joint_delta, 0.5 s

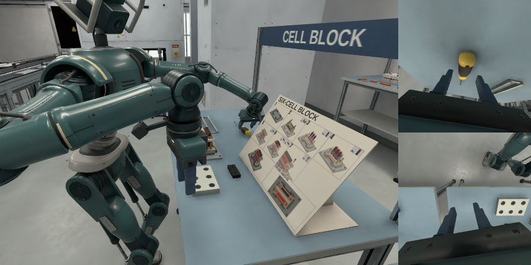R joints 74 82 -63 117 -87 101 7, 363 -382 187, 0 0 -100, -47 88 0, 40. L joints 86 14 -114 45 -99 95 -43, 581 286 46, -15 56 -82, -97 -25 0, 54. Torso joints 430. Base. Camera 425 -765 484, -8 91 -42, 100 8 -1

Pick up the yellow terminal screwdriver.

L467480496455494474492500 B500500500
